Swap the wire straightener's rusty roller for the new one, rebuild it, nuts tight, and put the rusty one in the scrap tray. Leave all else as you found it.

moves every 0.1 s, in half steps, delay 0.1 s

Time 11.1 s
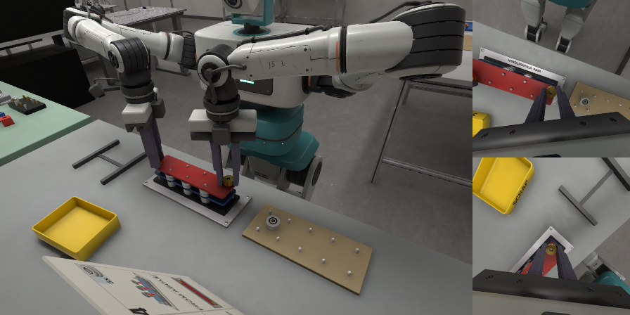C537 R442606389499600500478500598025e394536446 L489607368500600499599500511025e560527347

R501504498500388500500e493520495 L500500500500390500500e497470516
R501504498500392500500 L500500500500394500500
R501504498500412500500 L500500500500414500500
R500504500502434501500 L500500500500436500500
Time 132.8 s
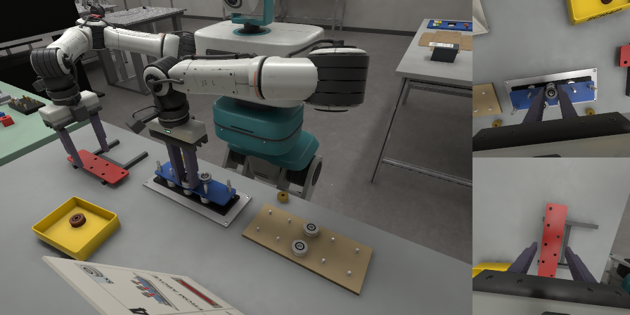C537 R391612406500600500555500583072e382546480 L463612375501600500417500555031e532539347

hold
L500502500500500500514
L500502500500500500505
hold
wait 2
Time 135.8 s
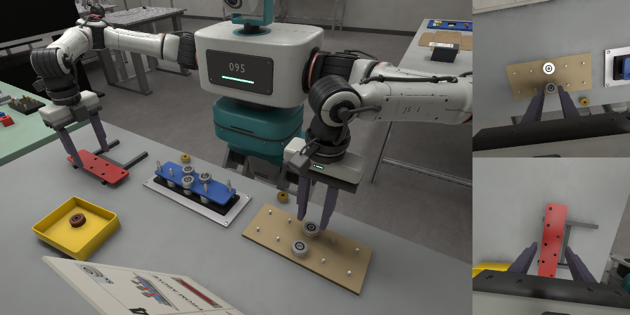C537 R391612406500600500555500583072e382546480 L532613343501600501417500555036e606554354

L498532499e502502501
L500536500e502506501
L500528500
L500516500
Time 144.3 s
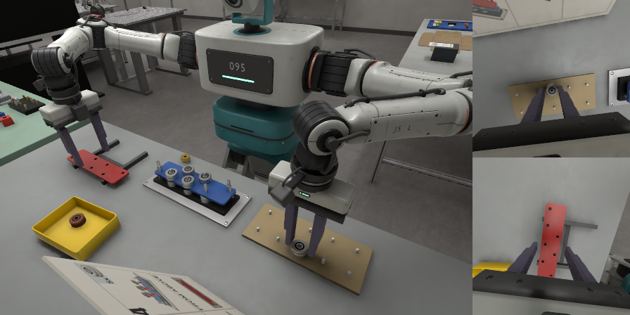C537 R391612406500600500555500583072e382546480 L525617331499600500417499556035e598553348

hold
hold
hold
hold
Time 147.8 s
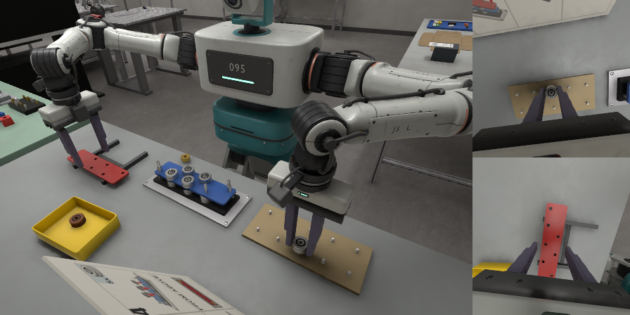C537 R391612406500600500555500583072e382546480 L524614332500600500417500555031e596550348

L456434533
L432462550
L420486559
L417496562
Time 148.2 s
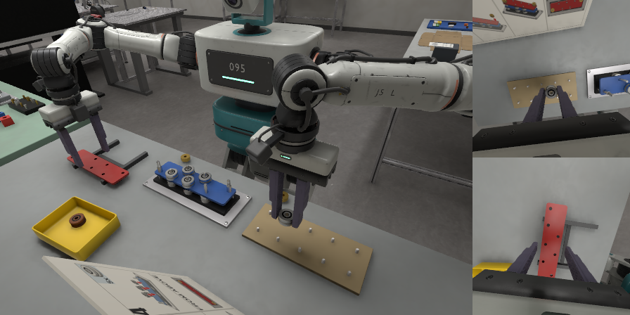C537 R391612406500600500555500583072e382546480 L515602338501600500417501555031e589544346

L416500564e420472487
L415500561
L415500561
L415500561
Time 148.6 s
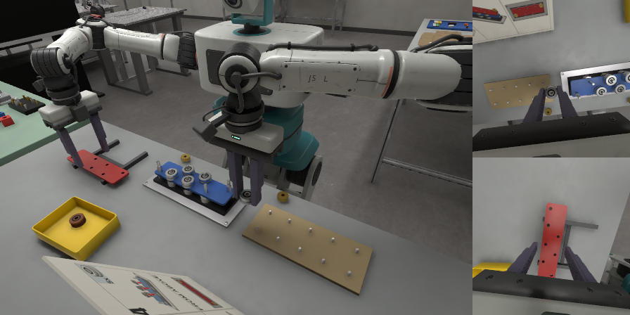C537 R391612406500600500555500583072e382546480 L497602352501600500417501555031e570538343

L417500560e411482507
L423502556e419482512
L446510540
L471520522
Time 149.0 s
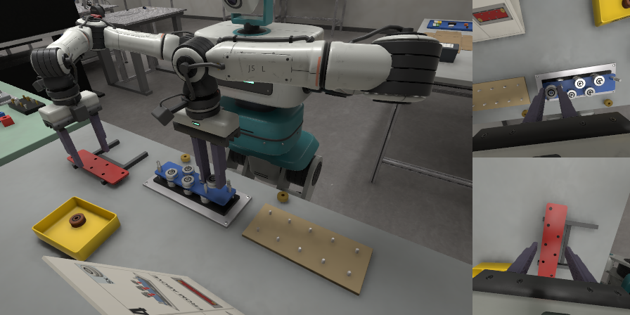C537 R391612406500600500555500583072e382546480 L477602366501600500417501555031e548535344

L489516507
hold
hold
hold
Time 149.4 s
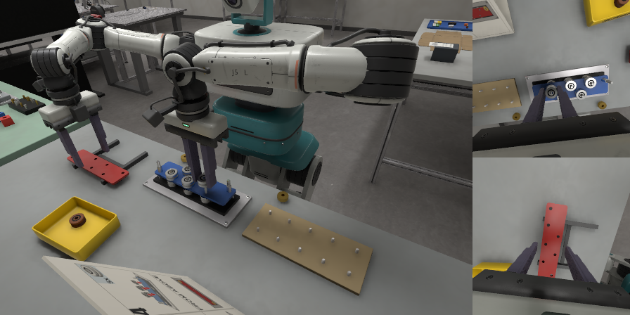C537 R391612406500600500555500583072e382546480 L475605367501600500417500555031e546536344

R500518500 L500500500
R501534498 L502504501
R500536500 L500510500
R500526500 L500516500
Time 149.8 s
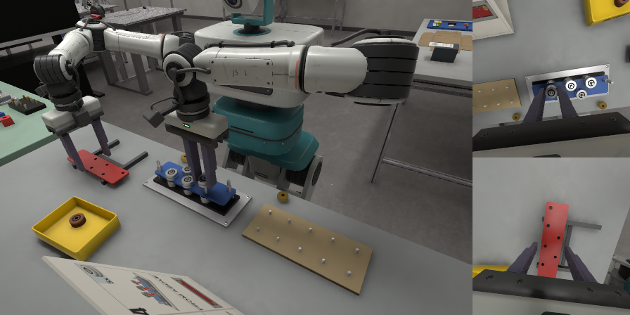C537 R391618406500600500555500583072e382548480 L475606367501600500417500555031e546536344

R500516500 L500528500
L500536500
L500528500
L500512500
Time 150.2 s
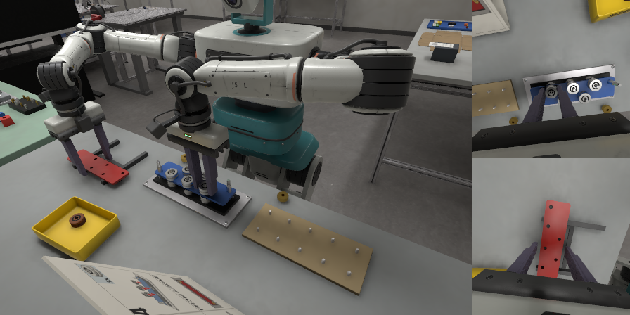C537 R391620405500600500555500583072e382548480 L475612367501600500417501556031e545539343

L500504500
hold
R500500500500500500460
R500500500500500500460
R500500500500500500460
hold
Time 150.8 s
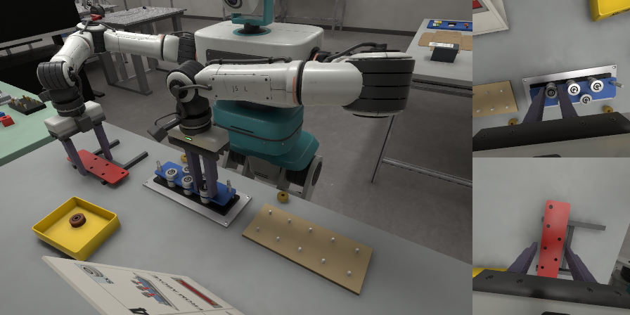C537 R391620406500600500555500583071e382548480 L475612367500600500417500556031e546540343

R500500500500500500460
R500500500500500500490
R500500500500500500490
R500500500500500500490
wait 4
L500502500500498500515
L500502500500498500505
L500502500500500500500
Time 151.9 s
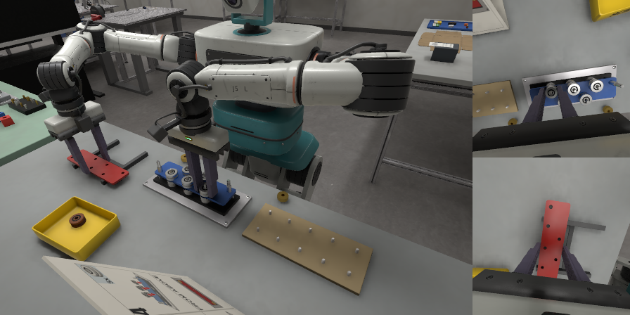C537 R391620406500600500555500583056e382548480 L475612367500600500416500555033e546540343

hold
hold
hold
R500490500 L500486500
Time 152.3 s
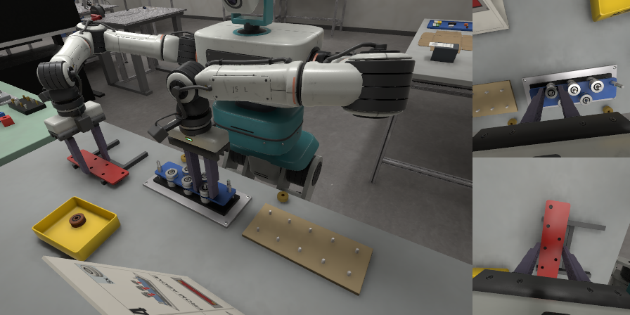C537 R391620406500600500555500583056e382548480 L475613367500600500416500555036e546540343

R500470500 L500466500e504476508
R503444497e505476504 L511452500500484500510
R510420495e508466496 L529452502500452500500
R531420490e510464484 L548464502500424500500
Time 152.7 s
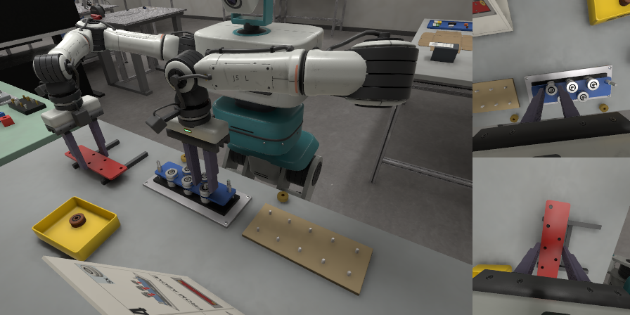C537 R391612405500600500555500583056e383544480 L477605368500600500412500547036e549534344

R560440479 L561484502500406500500
R583466470 L564496504501398498500
R592486467 L565500502501394498500e562480509
R594498467 L564500504501394498500e565478514
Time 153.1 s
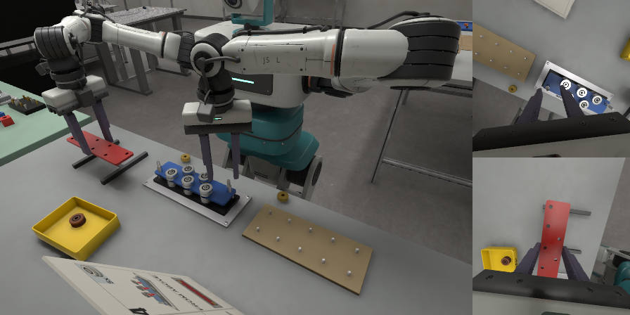C537 R405600400499600500555500583056e386538470 L489602368500600500403500478046e563529346

R594500467 L564500504501394498500e567484515
R595498465 L564500504501394498500e566488517
R597498466 L564500504501394498500e567490519
R597500466 L564500504501394498500e567494521
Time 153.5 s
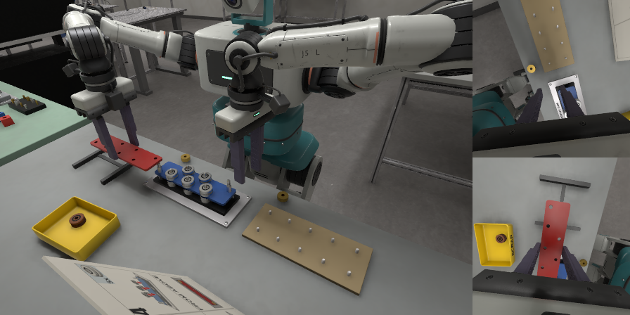C537 R426600393499600501555500583056e391533456 L504602369499600500449500414046e578527350

R595500465 L564502504501396498500e569500522
R593498465 L561518502501400498500e564510518
R595498465 L555542500501408498500e553520512
R594498467 L540554501501434498500e535522504
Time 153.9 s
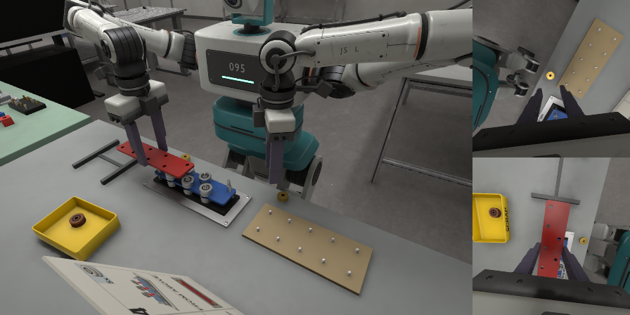C537 R444600386499600501555500583056e398529445 L516603369499600500514500401046e589528353

R592500467 L518552502501470498500e510518495
R573506473 L504538501500492500500e496510494
R544516484 Le497504497
R519518494 L500502500
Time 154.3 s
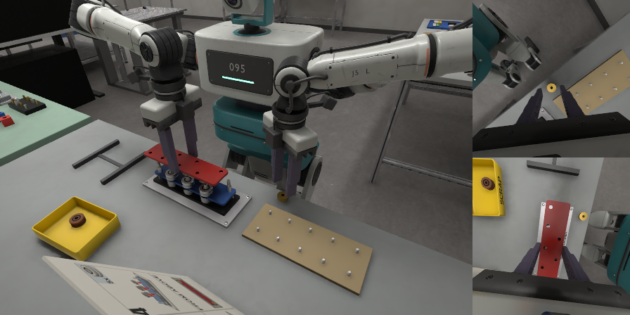C537 R464601379499600501555500583056e411527430 L521614369499600500544500410046e593532353

hold
hold
R500498500
hold
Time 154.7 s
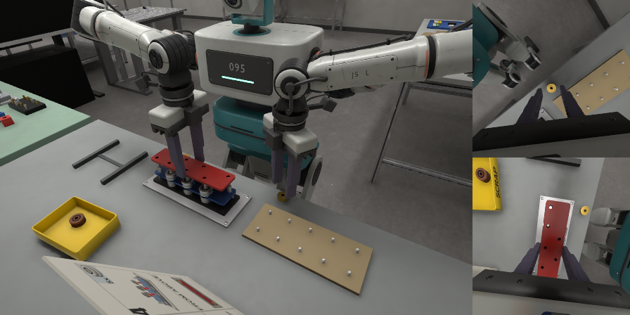C537 R466603379500600500555500583056e411528429 L521614370499600500543500410046e593532353

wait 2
R500502500
R501508498
R500516500
R500518500
R500518500
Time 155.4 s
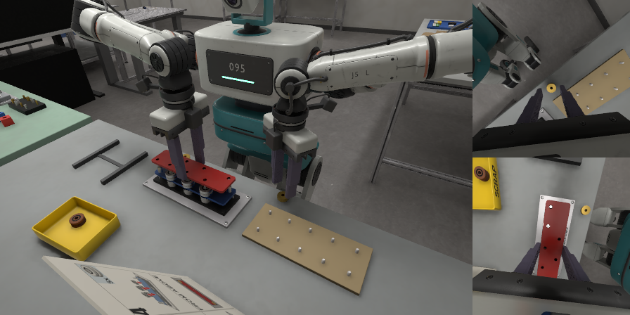C537 R466606379500600500555500583056e411529429 L521614370499600500543500410046e593532353

R500516500
R500512500
R500506500
hold
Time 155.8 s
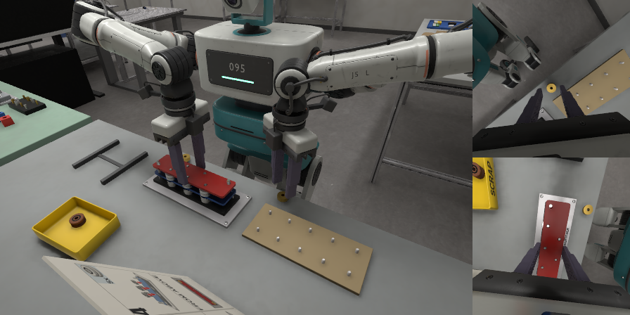C537 R466609379500600500555500583056e411530428 L521614369499600500543500410046e593532353

hold
R500502500500500500516
hold
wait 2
R500500500
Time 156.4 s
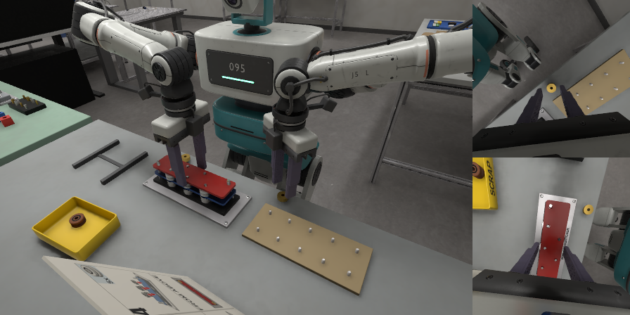C537 R466609379500600500555500583072e411531428 L521614370499600500543500410046e593532353

hold
R500488500500500500474
R500470500
R493462519500484500500
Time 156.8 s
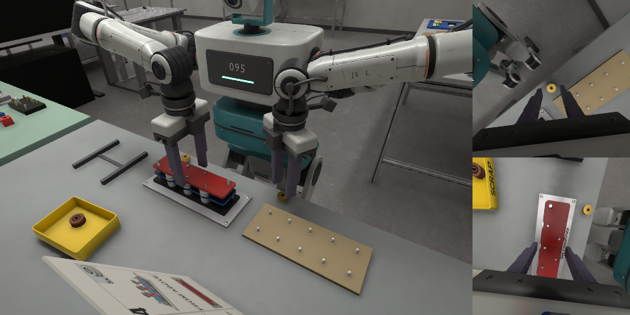C537 R466606379500600500555500583072e411529429 L521614370499600500543500410046e593532353

R484470552500456500500e469488540
R473482577500432500500e451498555
R469492589500420500500e443510560
R469500593502416501500e442520562
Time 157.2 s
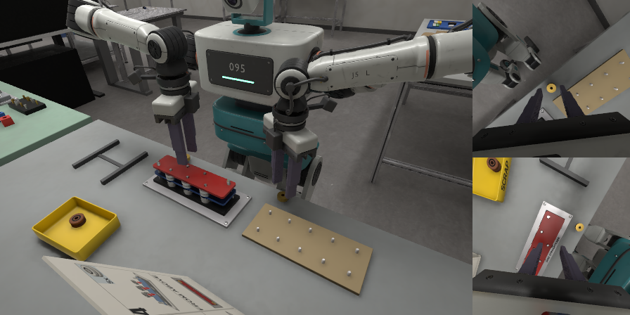C537 R461602393500600499513501599046e402529439 L521614370499600500543500410046e593532353

R468502597502414501500e448526564
R471518587502424501500e454532558
R478548569503442499500e465538541
R487560542504462499500e477538517
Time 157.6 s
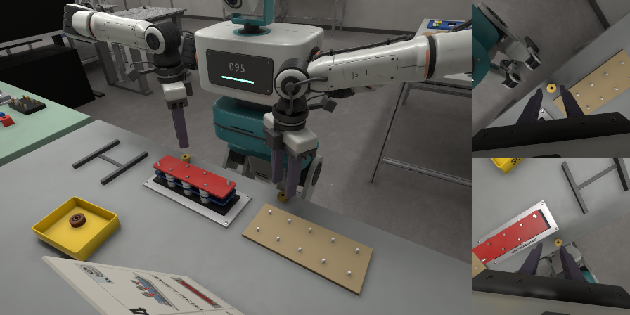C537 R455607411500600498459501591046e391536452 L521614370499600500543500410046e593532353

R496552518
R499534504
R499514502
R500502500500500500500
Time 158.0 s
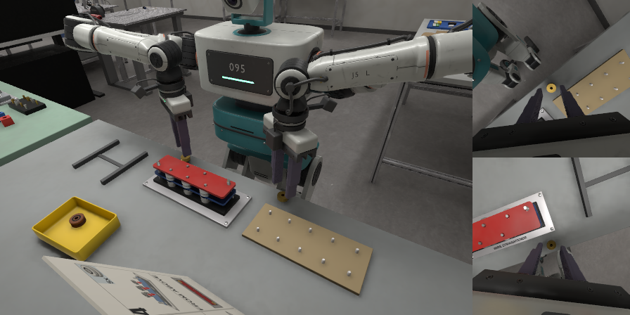C537 R454614414500600500453500588046e390540452 L521614370499600500543500410046e593532353

R500500500
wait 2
R500518500 L500518500
R500536500 L500536500
R500540500 L498540499
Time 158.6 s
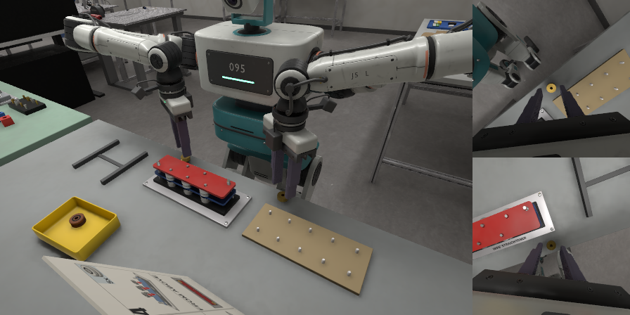C537 R454617414500600500452500588046e389542451 L521617370499600500543500410046e592533352

R500530500 L498530499
R500516500 L500516500
hold
L500500500
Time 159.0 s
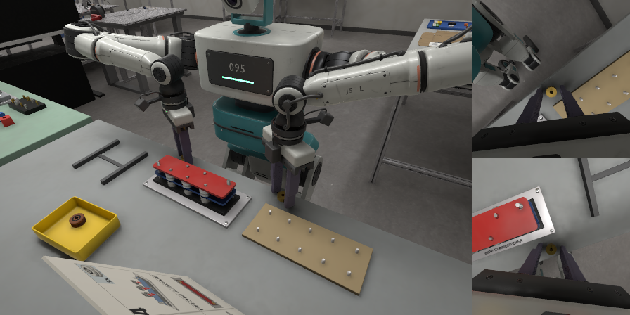C537 R454622414500600500453500588046e389544450 L521622369499600500543500410046e591535350

R500500500500500500460 L500500500500500500460
R500500500500500500460 L500500500500500500460
R500500500500500500460 L500500500500500500460
R500500500500500500460
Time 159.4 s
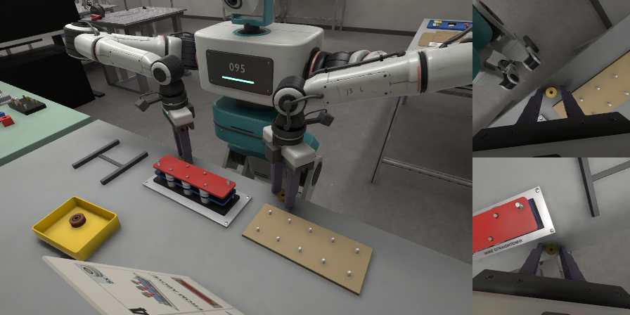C537 R454622414500600500453500588026e389544450 L521622369499600500543500410038e591535350

R500500500500500500474 L500500500500500500462
hold
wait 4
R500478500 L500478500
R500452500500498500500 L500450500
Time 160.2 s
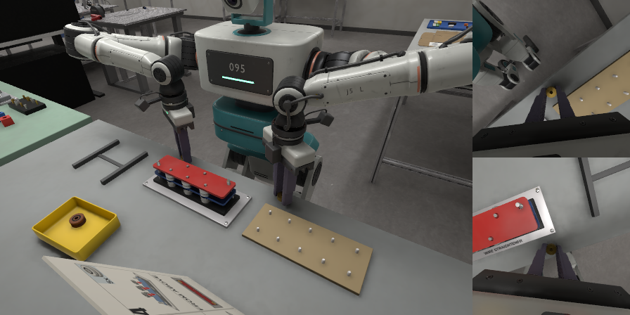C537 R454622414500600500453500588025e389544450 L521622369499600500543500410025e591535350

R499424496500494500500e507460515 L496422501500492500500e508468520
R493408489500482500500 L485408499501478498500e499454521
R483420469500450500500 L465422498501446498500e469446515
R474446446502418501500 L446448498501414498500e445440512
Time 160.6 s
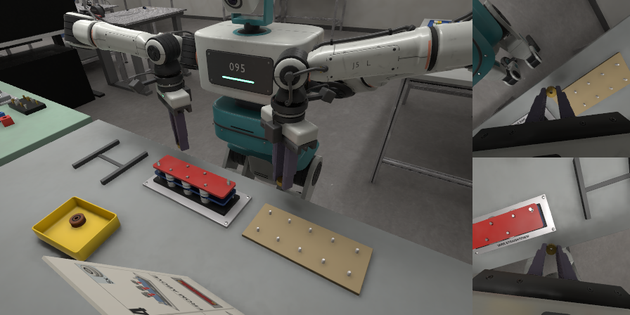C537 R453605412500600499443501582025e390537453 L519605369499600500555500416025e591525355

R470474434501400503500 L436474496500398500500e432440512
R468492434499396502500 L434490496500394500500e430448512
R467498436497396501500 L433498498499394502500e427454515
R469502438498402499500 L433500498499394502500e429458520
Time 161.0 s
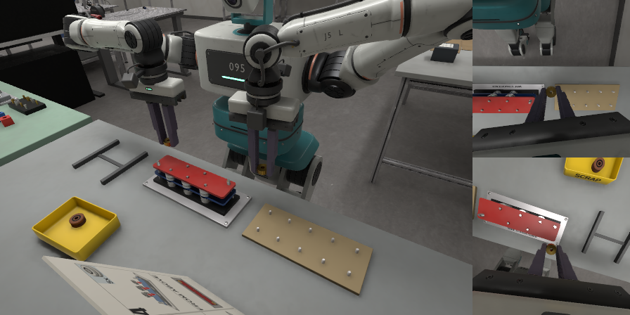C537 R447600398500600501402500522025e391542447 L505600369501600500597499477025e574513358

R478512454498426499500 L436500496499394502500e433476510
R487518470497454501500 L437502497499400502500e438486508
R495514485497476501500 L454510499499426502500
L472518501499454502500
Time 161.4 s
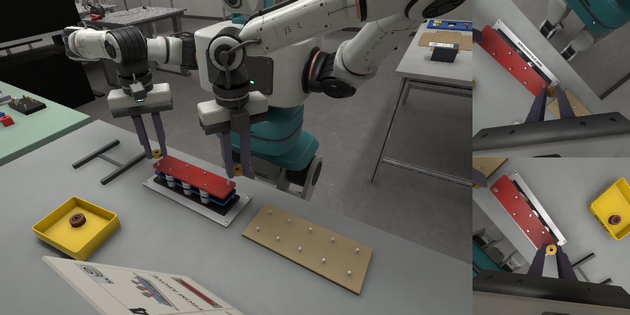C537 R443602389501600500403501474025e392546444 L491600368501600499587500550025e560509360

L487514500499478502500
L496504499500492500500
hold
hold
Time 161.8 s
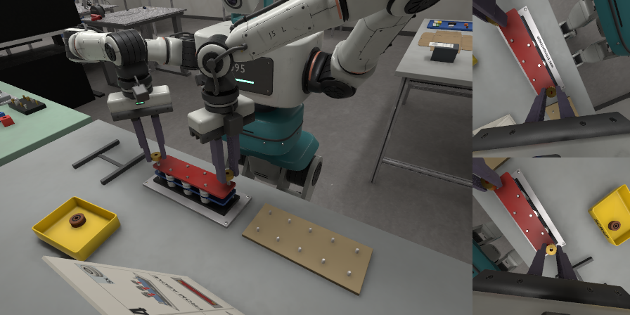C537 R443602389501600500404500473025e392546444 L489602368500600499578500563025e558508361

hold
R499502502 L500502500
R499504502 L500504500
R500508500 L500508500
R500512500 L500510500
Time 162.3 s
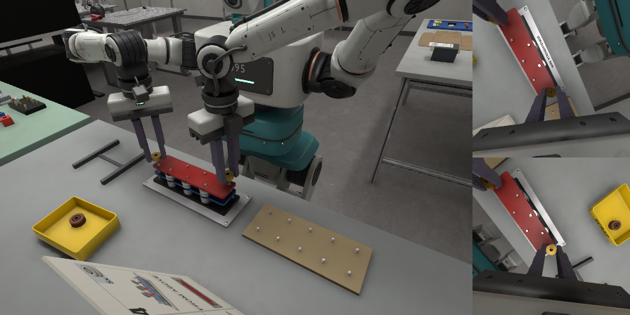C537 R442603389501600500404500473025e392546444 L489603368500600499578500563025e558509361

R500514500 L500512500
R500512500 L500512500
L500508500
R500502500 L500504500
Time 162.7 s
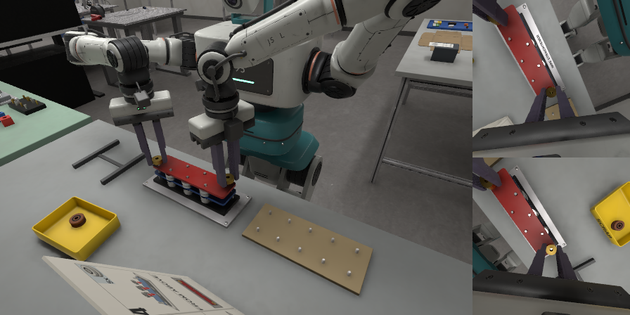C537 R442606389500600500404500473025e391547444 L489606368500600499578500563025e557509360

hold
hold
R500502500500546500500 L498502499500546500500
R500502500500590500500 L498502499502590501500e509526474
R500502500500606500500 L498502499502606501500
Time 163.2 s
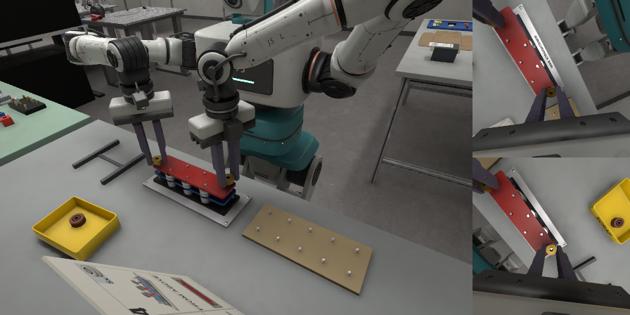C537 R442606389501600500401500486025e391547444 L489606368501600499585500552025e558511359

R500502500500608500500e503482503 L498502499500608500500
R500502500500608500500 L498502499501608503500
R500502500500606500500 L500502500501608503500e508532477
R500502500500606500500 L500502500500610500500
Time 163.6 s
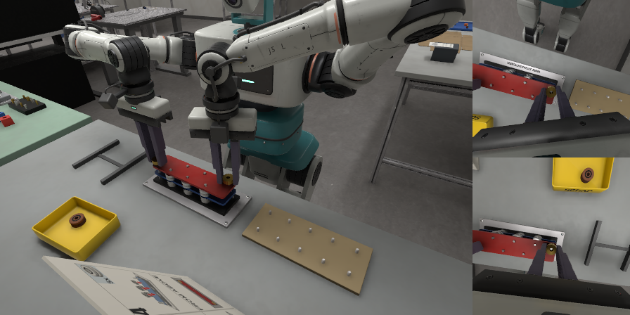C537 R443606389500600499428500569025e392543445 L489606368500600500594500465025e559519352

R500502500500608500500e506480502 L500502500500610500500
R500502500500608500500 L500502500502608501500
R500502500500608500500 L500502500502608501500e503528484
R500502500501608498500 L500502500501608503500
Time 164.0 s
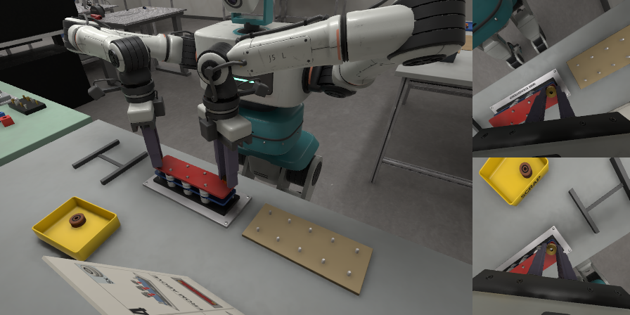C537 R443606389500600499490501600025e393540445 L489606368500600500548500412025e560524348

R500502500501608498500e507478505 L500502500502608501500e503526486
R500502500500608500500 L500502500500608500500
R500502500500606500500 L501502498500608500500
R500502500500606500500 L501502498502606501500e500524489
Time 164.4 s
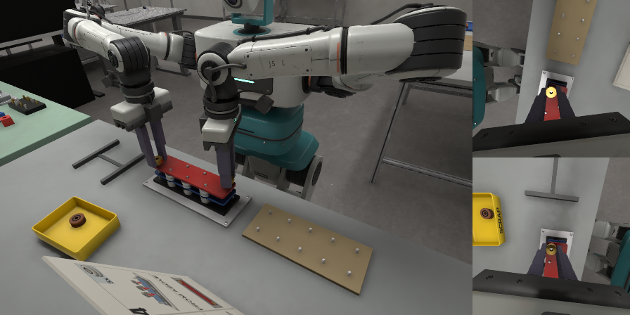C537 R443606389500600500566500575025e394535446 L489606368500600500469500405025e560529345

R500502500500608500500 L501502498500606500500
R500502500500608500500e509476505 L501502498500608500500
R500502500500608500500 L501502498500608500500
R500502500500608500500 L501502498500606500500e498520493
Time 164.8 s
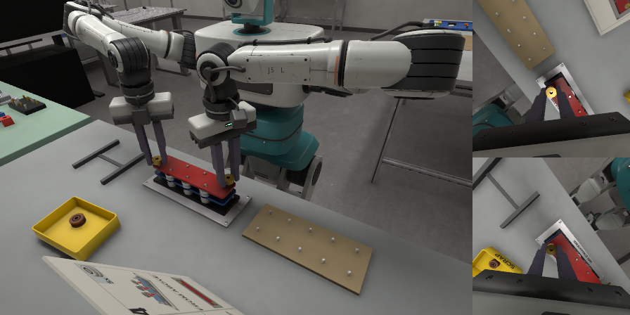C537 R442606389500600500600500505025e396531447 L489606368500600500410500457025e560535343

R500502500500606500500 L501502498502606501500
R500502500500606500500e513474505 L501502498500608500500e498518493
R500502500500608500500 L501502498500608500500
R500502500500608500500 L501502498502608501500e500518494
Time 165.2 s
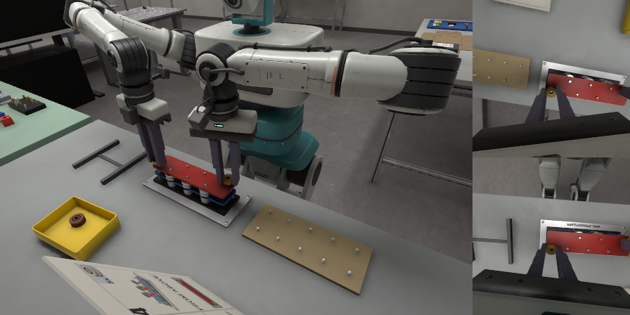C537 R442606389500600500572500431025e398526448 L489606368501600500407501536025e559539342

R500502500500608500500 L501502498501608503500
R500502500500608500500e519470507 L501502498499608502500
R500502500500600500517 L499502497500600500517
R500502500500562500500 L499502497500562500500
